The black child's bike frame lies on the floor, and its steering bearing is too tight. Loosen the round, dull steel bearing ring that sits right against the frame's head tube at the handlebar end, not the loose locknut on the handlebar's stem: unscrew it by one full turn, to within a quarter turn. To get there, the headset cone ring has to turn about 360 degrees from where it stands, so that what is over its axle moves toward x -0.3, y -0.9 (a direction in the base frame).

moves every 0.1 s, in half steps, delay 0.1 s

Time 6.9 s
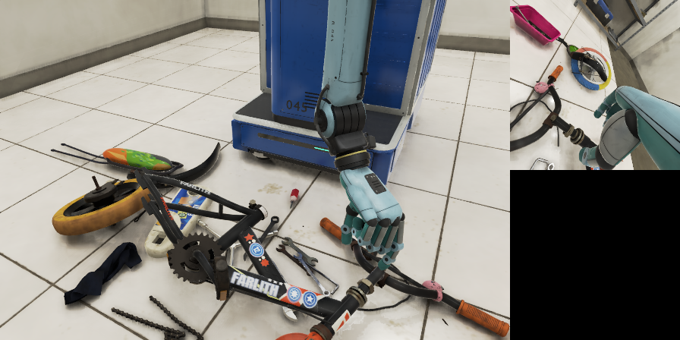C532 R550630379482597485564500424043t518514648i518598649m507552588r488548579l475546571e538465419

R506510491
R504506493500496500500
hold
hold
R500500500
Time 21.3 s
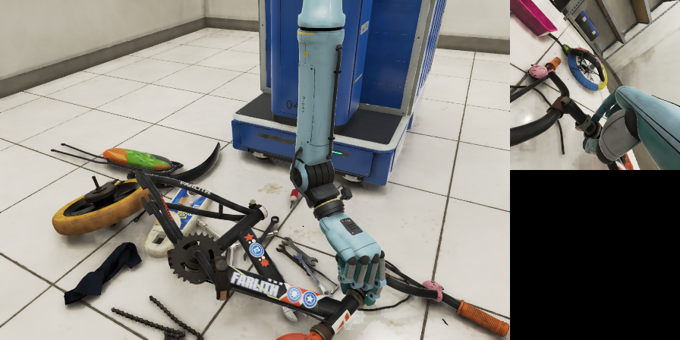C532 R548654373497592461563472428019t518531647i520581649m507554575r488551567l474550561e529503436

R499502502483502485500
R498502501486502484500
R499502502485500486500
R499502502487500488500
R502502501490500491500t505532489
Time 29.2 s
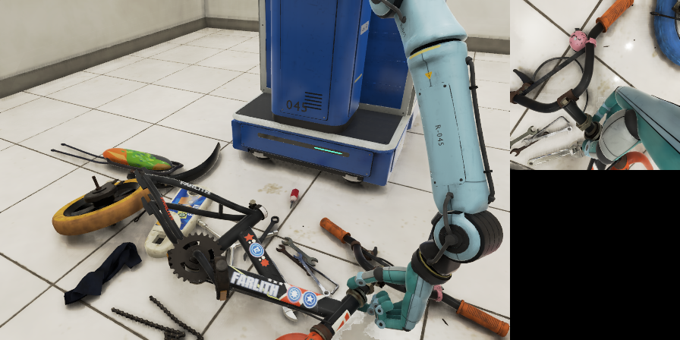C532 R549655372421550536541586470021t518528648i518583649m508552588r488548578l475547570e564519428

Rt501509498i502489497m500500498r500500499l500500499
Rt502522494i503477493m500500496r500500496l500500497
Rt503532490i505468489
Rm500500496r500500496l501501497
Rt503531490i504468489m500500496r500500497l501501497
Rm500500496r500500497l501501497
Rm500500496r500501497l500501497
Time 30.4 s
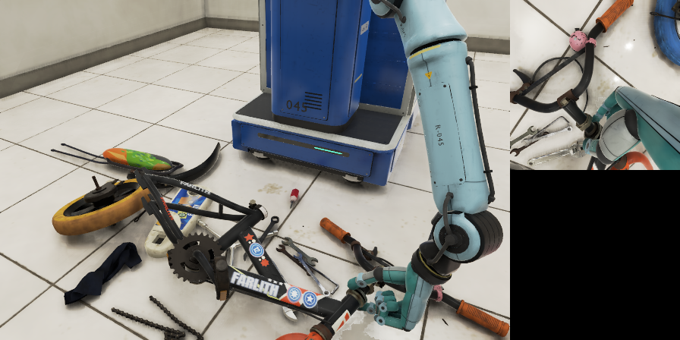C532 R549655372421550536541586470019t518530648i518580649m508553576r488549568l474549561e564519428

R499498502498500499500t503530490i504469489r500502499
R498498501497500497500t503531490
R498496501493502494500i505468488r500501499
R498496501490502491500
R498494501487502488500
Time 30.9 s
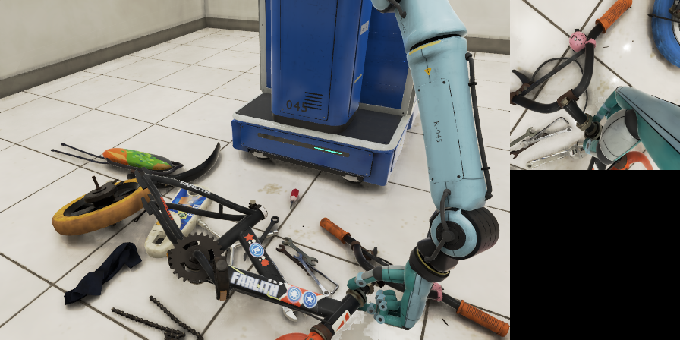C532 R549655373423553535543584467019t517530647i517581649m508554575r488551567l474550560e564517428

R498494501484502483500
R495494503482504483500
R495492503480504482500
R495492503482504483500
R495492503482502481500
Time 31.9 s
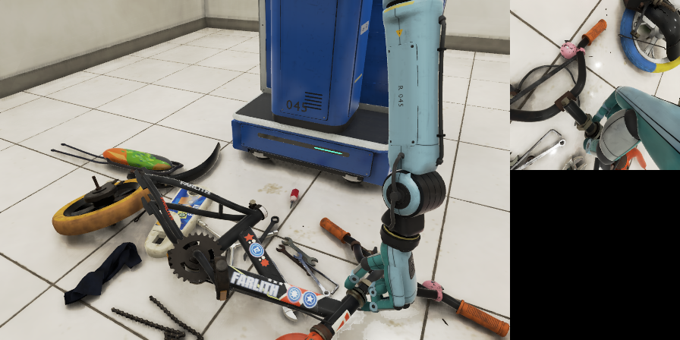C532 R549655373440578519560559446019t517531647i517581649m508554575r488551567l474550560e556497427

R495494503482502483500
R495494503482504483500
R495496503482504481500
R495496503482504481500
R495496503480502482500
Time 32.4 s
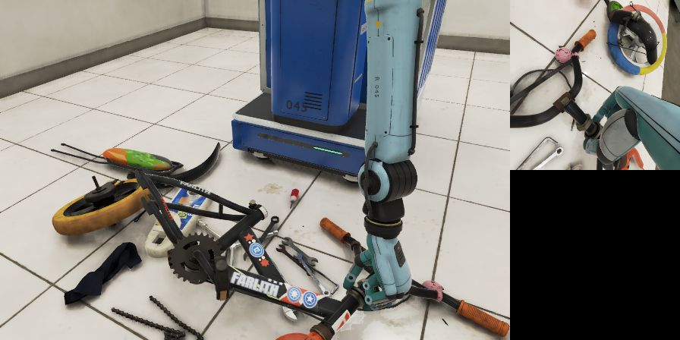C532 R549655373452587509565543438019t517531647i517581649m508554575r488551567l474550560e551492428

R495496503480502482500
R495496503480504482500
R495496503482504483500
R495498503482504483500
R495498503482502481500
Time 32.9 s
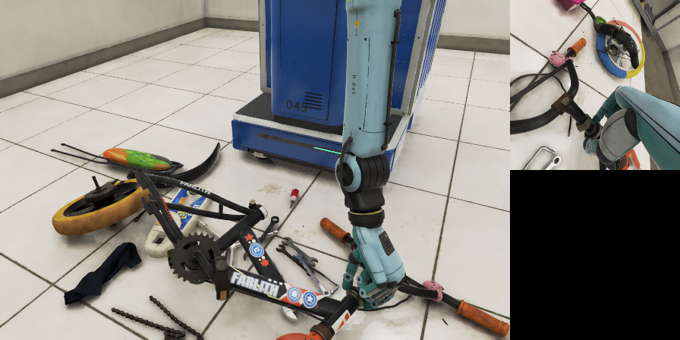C532 R549655373464593497568524431019t518531647i517581649m508554575r488551567l474550560e545490428

R495496503480502480500
R495498503480502482500
R495498503482504483500
R495498503482504483500
R495498503482504483500
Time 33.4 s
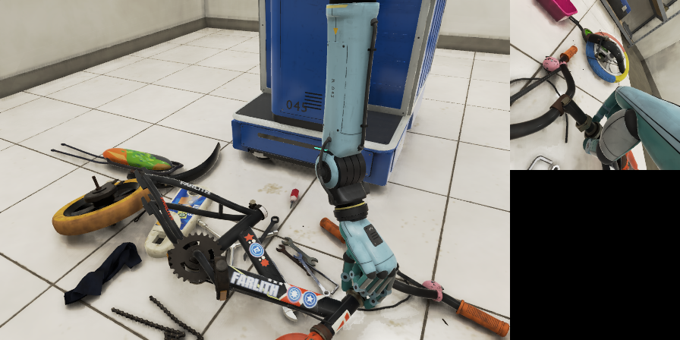C532 R548655373476596484569505428019t518531647i517581649m508554575r488551567l474550560e539491429

R495498505480504482500
R495498505480502482500
R495498505480502480500
R495498505480502480500
R495498505482504481500
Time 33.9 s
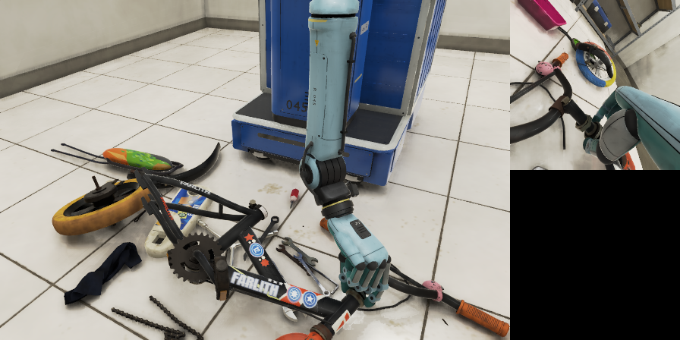C532 R548654373491595470567483427019t518531647i517581649m508554575r488551567l474550560e532498433

R497500505482504483500
R497500505482504483500
R497500505480502482500
R497500505480502482500
R497502505480502482500
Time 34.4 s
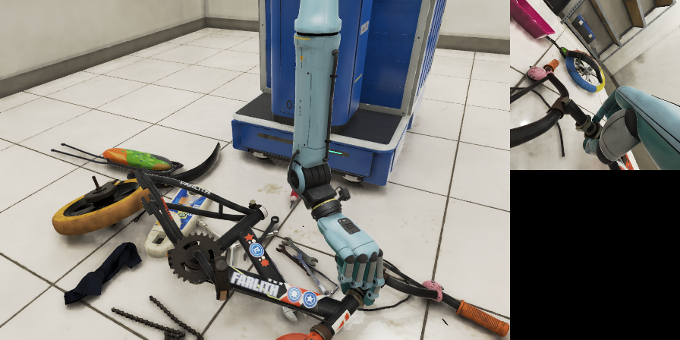C532 R548655374501591458562467429019t518530647i517581649m508554575r488551567l474550560e528504436

R497502503482504483500
R497502503485504486500
R497500503489502489500
R497500503492500492500
hold
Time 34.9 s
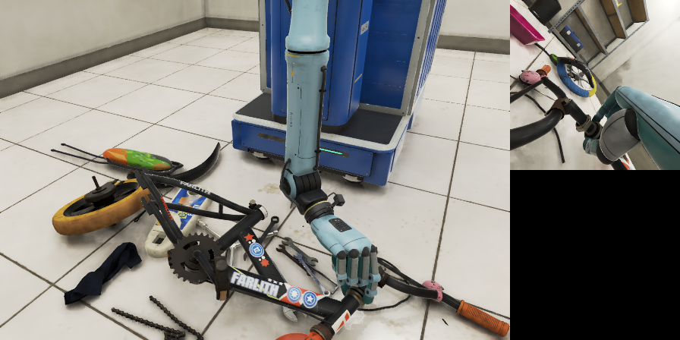C532 R548655374509585448557452433019t518530647i517581649m508554575r488551567l474550560e525512440

hold
R499500502498502499500
hold
hold
R499498502500500500500t502524493i504473491
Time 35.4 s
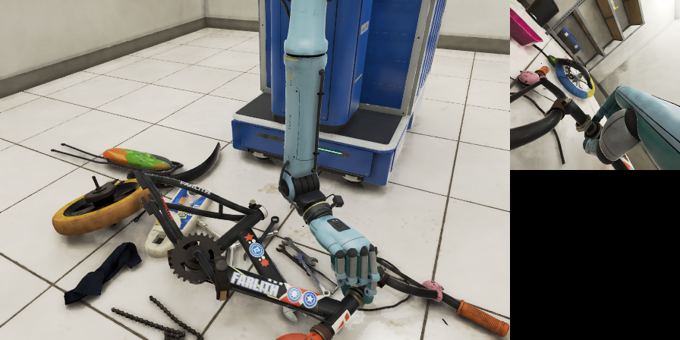C532 R548655374510584446556450433019t518531647i517581649m508554575r488551567l474550560e525514441

Rt501509498i502490498
Rt500499500i500501500
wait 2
Rt500499500i500500499
Rt500498500i500502500
R500500500t500494500i500506500m500499503r500499502l500499502
Rt500491500i500509500m500498508r500500504l501496504
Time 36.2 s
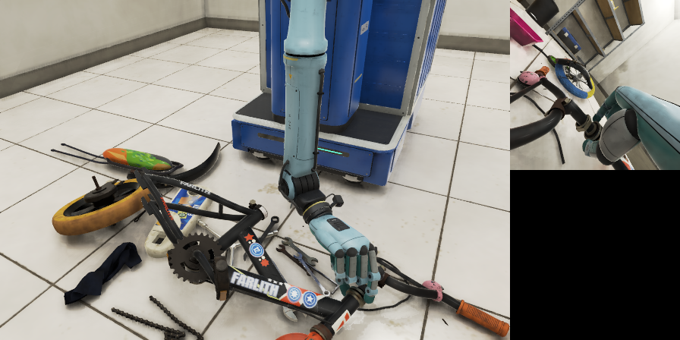C532 R548654374510584446556450433026t517526648i517586649m508553575r488551567l474550561e524514441

Rt500491500i500508500m500498509r500499504l500499505
Ri501504500m500500507r500498507l501497505
Rm500500505r500498506l501499506
Rm500500504r500500504
R500500500503500503500r500500502
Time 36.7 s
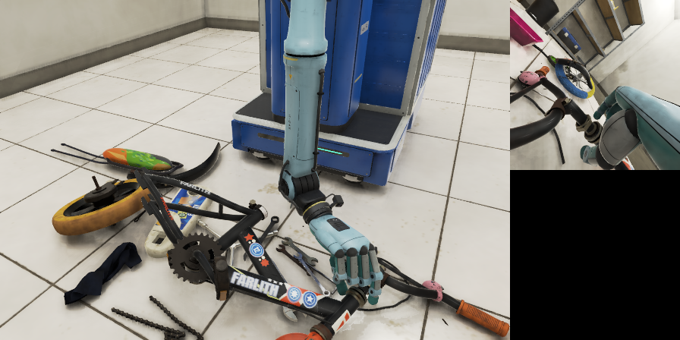C532 R548655374510584446556450433037t517517648i518593649m508551587r488549576l475546570e524514441

R500500500507500506500r500500502l500500501
R501498498510498509500
R503496497515498514500r500499501
R503496495520496518500r500499501
R506496493523496523500
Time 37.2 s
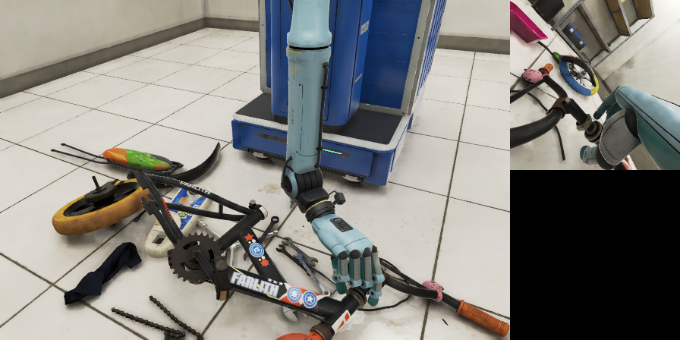C532 R548655374505588452559459431037t518517648i518593649m508551588r488548578l475546571e526510439

R505498495525496523500
R505496495526496526500
R505496495526496526500
R505496495528496526500
R505496495528496526500
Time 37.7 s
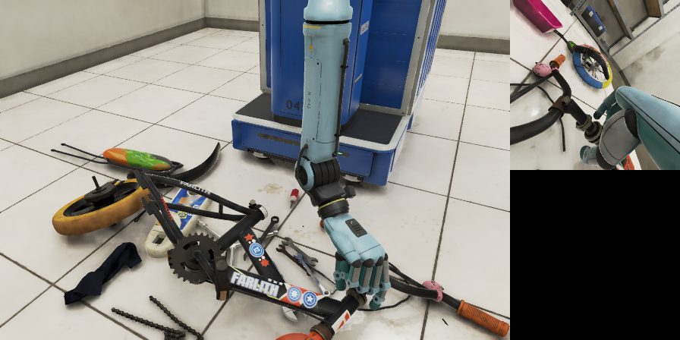C532 R548655374490595470567484427037t517517648i518593649m508551588r488548579l475546571e532499433

R506496493526496526500
R506498493526496526500
R505500495526496526500
R505500495526496526500
R505500495526496526500
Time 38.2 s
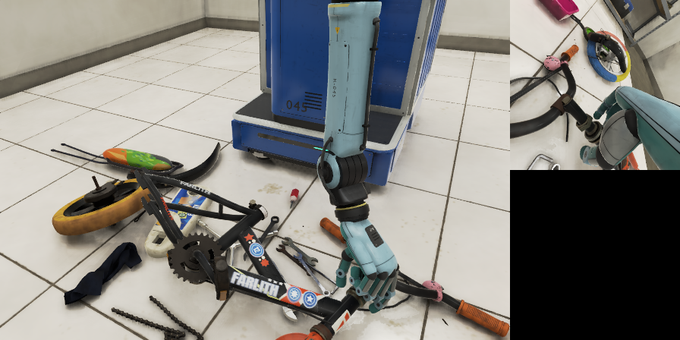C532 R548655373472595489569512429037t517517648i518593649m508551588r488548579l475546571e540491429

R508500494526498526500
R506500491526498526500
R508500494526496526500
R505500495527496524500
R507502496527496524500
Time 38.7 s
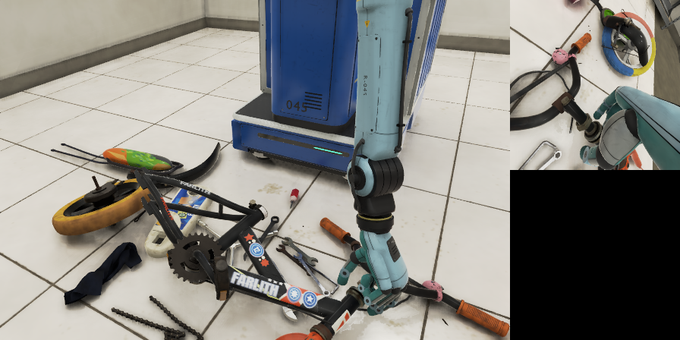C532 R549655373454589506566539436037t517517648i518593649m508551588r488548579l475546571e548491428

R505502495526496526500
R506502493526496526500
R504502493526496526500
R505504495526496526500
R505504497526496526500
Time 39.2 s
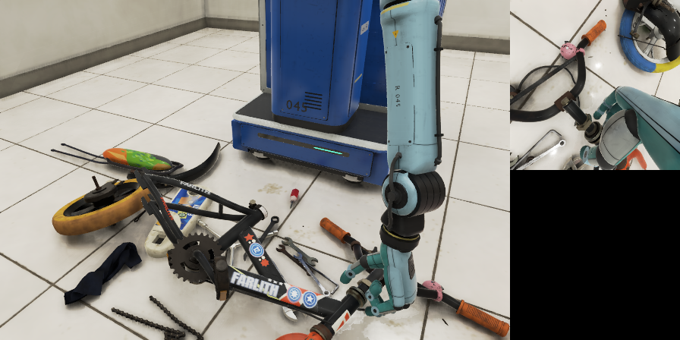C532 R549655373438576522558563448037t517517648i518593649m508551588r488548579l475546571e556498429

R505504495526496526500
R503504495524496525500
R503504497522496525500
R502504499520496520500
R502504499514498516500
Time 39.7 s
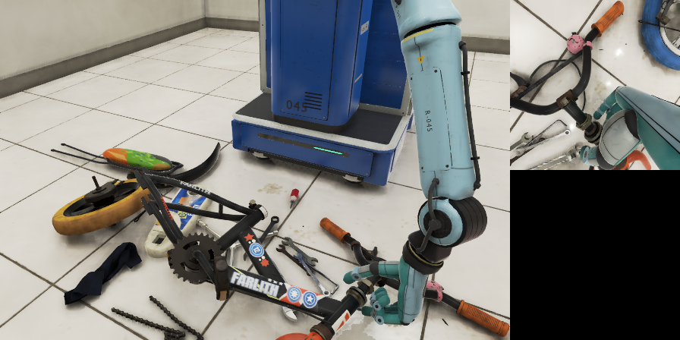C532 R549655372424556534545582465037t517517648i518593649m508551588r488548579l475546571e563514429

R502502499511498511500
hold
hold
hold
hold
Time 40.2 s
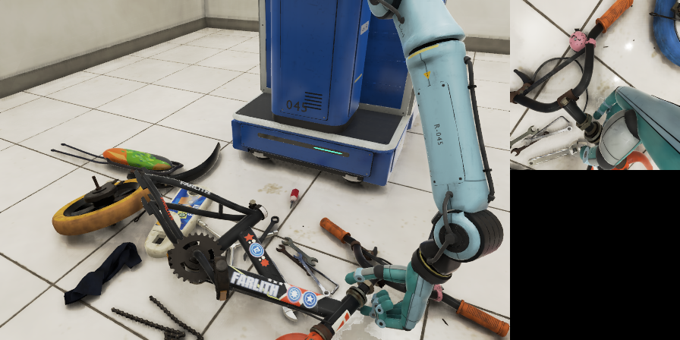C532 R549655372421550536541586470037t518517648i518593649m508551588r488548579l475546571e564520430

Rt501501500i500499500
Rt501505500i500495500
Rt500508500i500492500
Rt500510500i500490500
Rt500510500i500490500
Rt500509500i500495500
Rt500499500
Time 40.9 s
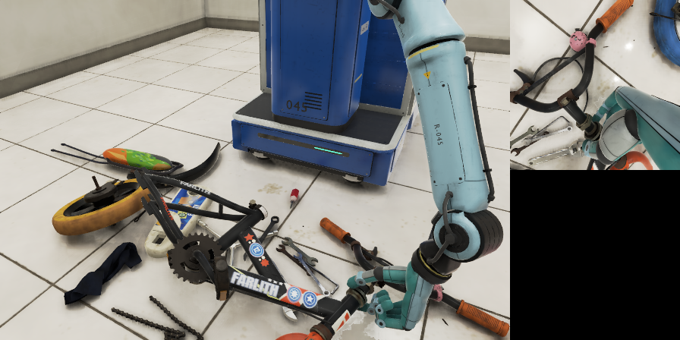C532 R549655372421550536541586470021t518529648i518583650m508551588r488548579l475546571e564520430

Rt501509497i502486496m500500498r500500498l500501499
Rt502521494i504474492m500500496r500500496l501501497
Rt503529491i505468489
Rm500500496r500500496l501501497
Rt503530490i504467488m500500496r500500497l501501497
Rm500500496r500500497
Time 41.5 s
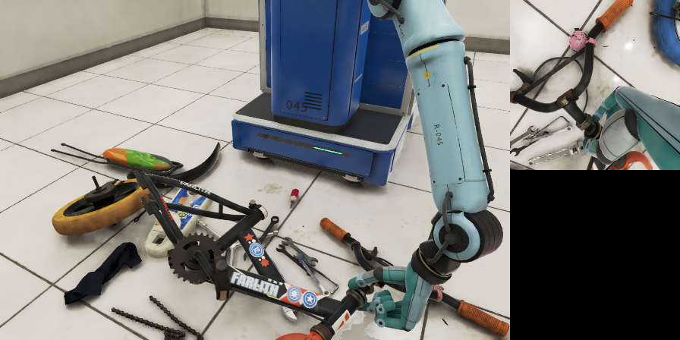C532 R549655372421550536541586470018t519531647i520581649m508551583r488548574l475547567e564520430

Rt502529491m500500496r500501497l500500497
Rm500500496r500501497
R499500502502500501500m500500496r500501497l500500497
hold
Rt503529491m500501498r499501498l500501498
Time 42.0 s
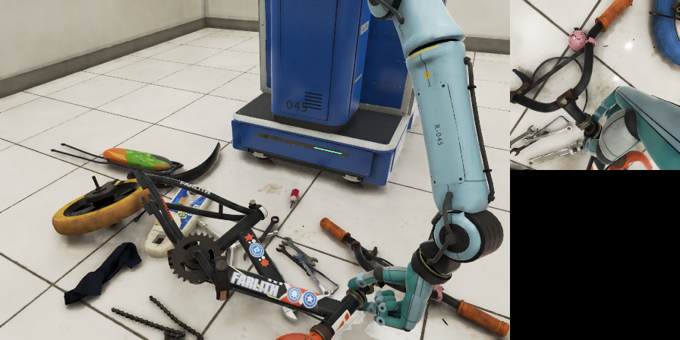C532 R549655372421550536541586469017t519531647i522581649m508552576r489549569l475548562e564520430

hold
R499498502499500498500
R499498504497500495500m500501500r500502499l500501499
R499498504494500492500
R499498504490502489500
R498496506487502486500
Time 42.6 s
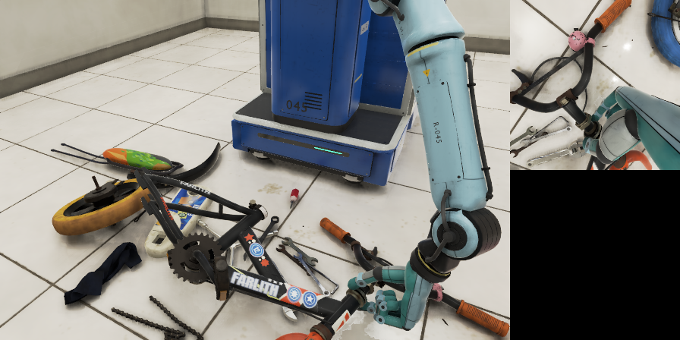C532 R549655372422552535542585468018t519531647i522581650m508553575r488551567l474550560e564518429

R498496506484502483500
R498496506482502483500
R497496505482502481500t504529490
R497496505482504481500
R496496507482504481500e477460508
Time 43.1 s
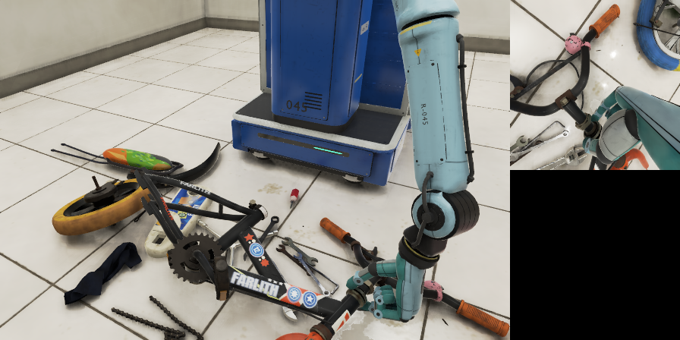C532 R549655372429564529551575457018t519531647i522581650m508553575r488551567l474550560e561507428

R498496508482504481500
R498496508482502481500
R498496508482502481500
R498498508482502481500
R496498507482502481500
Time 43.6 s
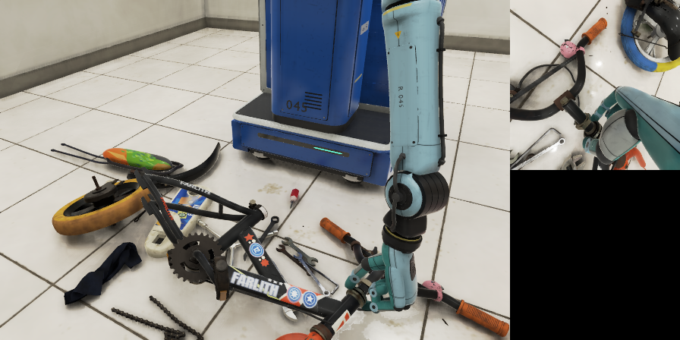C532 R549655372440578519560559446018t519532647i522581650m508553575r488551567l474550560e555497430

R496498507482504481500t505529491
R498500508482504481500
R498500508482502483500
R498500508482502483500
R498502508482502483500
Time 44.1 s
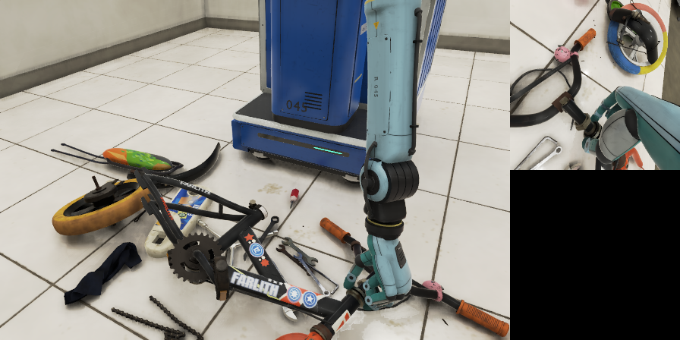C532 R549654372451586510565544438018t520531647i522581650m508553575r488551567l474550560e550493430

R498500508482502481500
R498500508482502481500
R498500508482502481500
R498500508482504481500
R496500507482504481500
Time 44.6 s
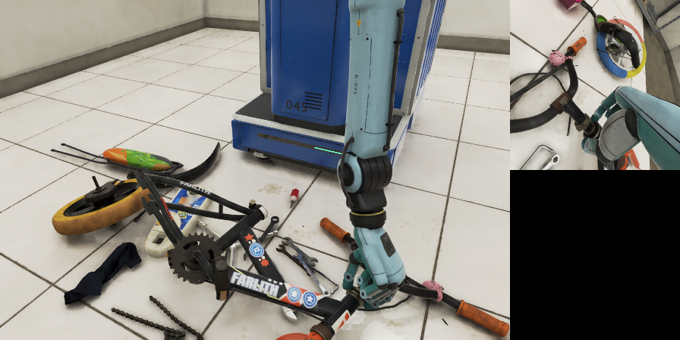C532 R548654372463593498568526432019t520530648i522580649m508553575r488551567l474550560e545489425

R498502508482502481500
R497502510482502483500t505531490
R497502510482502483500
R497502510482502481500
R498502508482502481500
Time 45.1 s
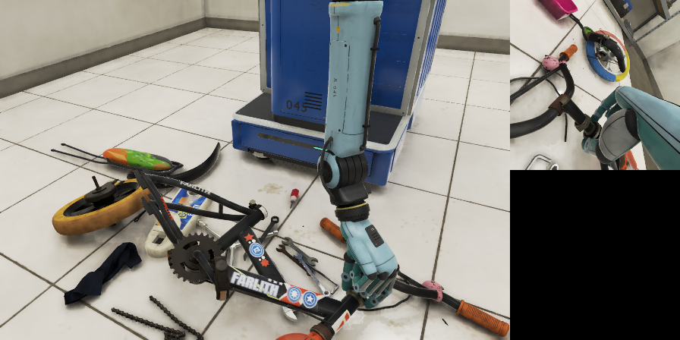C532 R548654373476596484569505428019t521530648i522580650m508553575r488551567l474550560e538491427

R498502508482502481500
R498502508482502483500
R497502510480502480500
R497502510480502480500
R497502510480502480500
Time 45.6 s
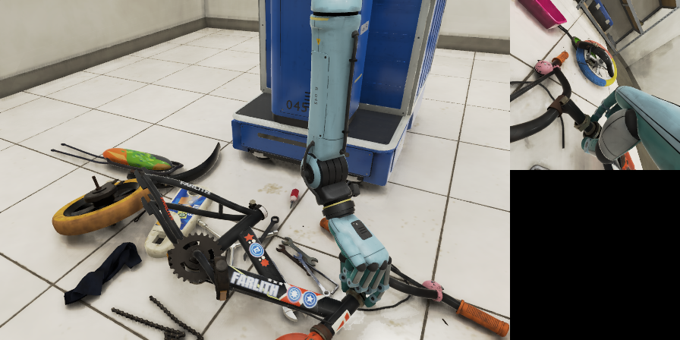C532 R548654373487595472567488427019t521530648i522580649m508553575r488551567l474550560e533495429

R500502508482502483500
R500502508482502483500
R500502508482502481500
R500502508480502480500
R500504508480502480500
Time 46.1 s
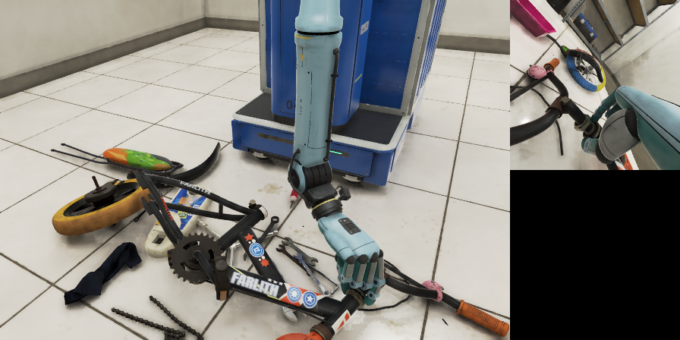C532 R548654373499591459563469429019t521530648i522580649m508553575r488551567l474550560e528503433

R500504508484502483500
R500504506485502486500
R501502504489502489500
R501502504490502491500
hold
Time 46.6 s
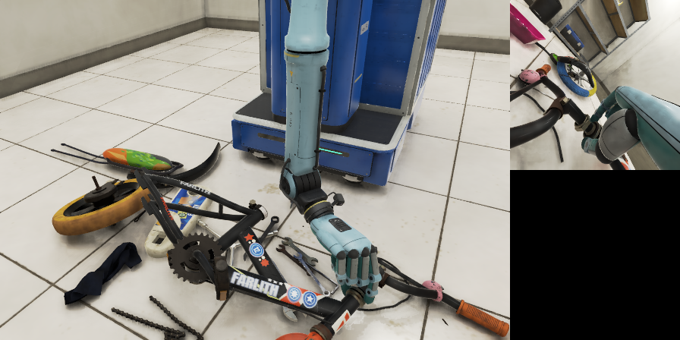C532 R548654373509585448557453432019t521530648i522580649m508553575r488551567l474550560e524511437

hold
hold
R500500500500500500500t506531490i501468488
hold
hold
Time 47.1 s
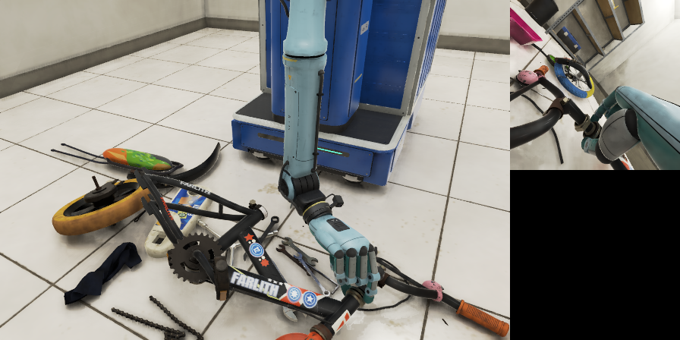C532 R547654373510584446556451433019t521530648i520580649m508553575r488551567l474550560e524513438

Rt506531489i505470489
Rt505528491i505473490
Rt502513497i502487497
Rt500499500i500500501
Ri499500500
Ri499500500
Rt500499500i500500499
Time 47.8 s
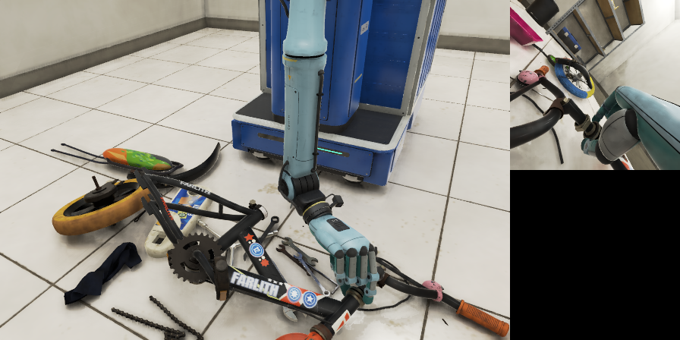C532 R547654373510584446556451433023t521527648i517583649m508553575r488551567l474550560e524513437

Rt500499500i500501500
Rt500495500i501505500m500499502r500499502l500499502
Rt499493500i501509500m500499507r500500504
Rt498491500i500510500r500499505l500499505
Rt498494500m500500507r500496505l501497505
Ri500502500m500500507r500497505l501498506
Rr500499506l501499505
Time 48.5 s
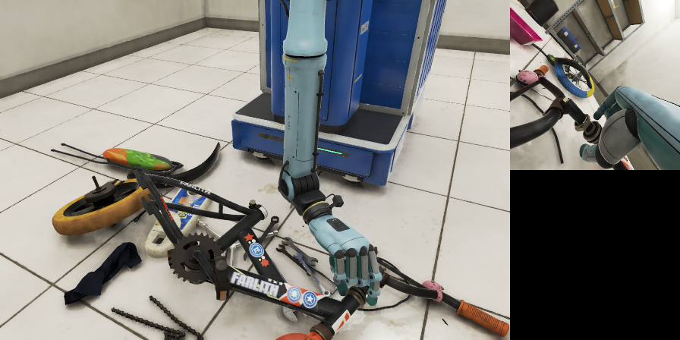C532 R547654373510584446556451433037t519518648i518593649m508552582r488549572l474547565e524513437

Rt499500500
hold
R502500501501500502500l500500501
R504500501505498503500
R504500501510498509500
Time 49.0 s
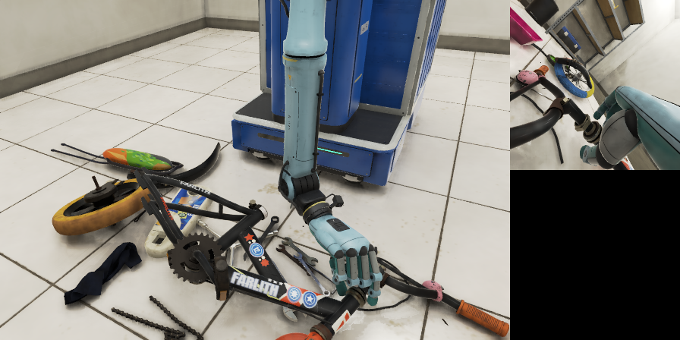C532 R547654373510584447556451433037t518518648i518593649m508552588r488548578l475546570e524513437

R502498501513498512500
R503496497518496517500
R503496495523496521500
R505496495527496524500
R505496495526496526500
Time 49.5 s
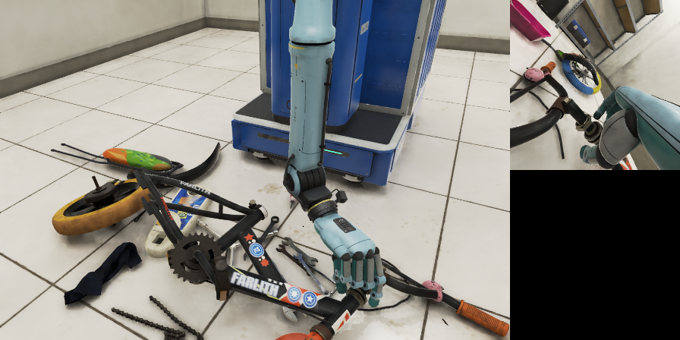C532 R548655373502590456562464430037t518518648i518593649m508552588r488548578l474546571e527505434

R505496495526496526500
R505496495526496526500
R505496495526496526500
R506496493526496526500
R506498493528496526500
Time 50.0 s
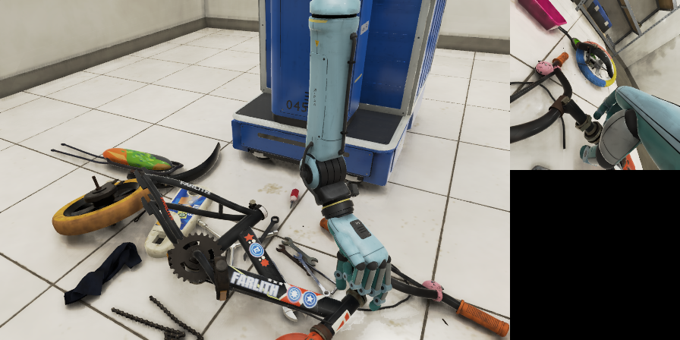C532 R548654373485596474568491427037t518518648i518593649m508552588r488548578l474546571e534495428

R506500493528496526500
R506500493526496526500
R506500493526498526500
R506500493526498526500
R506500493526496526500
